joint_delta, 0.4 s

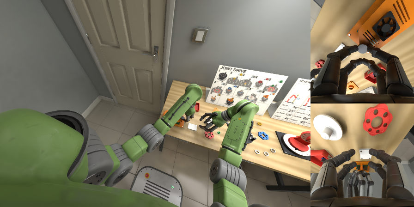R joints 10 -2 55 61 142 157 -67, 517 -161 61, -1 46 -89, -100 -3 0, 31, tips 19 -24 147, 18 24 146, -18 23 146, -18 -23 147. L joints -27 10 51 53 56 -142 -51, 532 -38 60, 6 -5 -100, 69 72 0, 18, tips 19 17 146, 18 -16 146, -18 -4 145, -18 5 145. Torso joints 629. Base. Camera 105 25 689, 58 22 -79, 35 -94 0

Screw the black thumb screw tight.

R500499500500500500500499i500500500m500500500r500500500 L500502496504508494466485t499470484i502542473m500538470r500462471 B500500500
